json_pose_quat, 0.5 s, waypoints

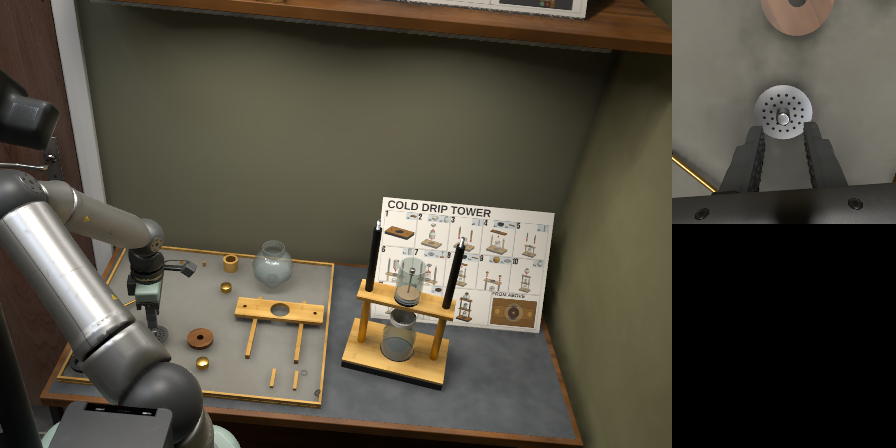R 490 155 855, 0 0 -100, -99 -17 0, 31. Base. Camera -553 -210 1910, 81 -2 -59, 4 -100 8
{"arm": {"position": [0.490, 0.155, 0.855], "rotation": [0.000, -0.766, 0.643, -0.001], "gripper": 0.031}, "base": [0.000, 0.000, 0.000]}

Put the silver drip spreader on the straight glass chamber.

{"arm": {"position": [0.490, 0.154, 0.813], "rotation": [0.000, -0.765, 0.643, -0.001]}}
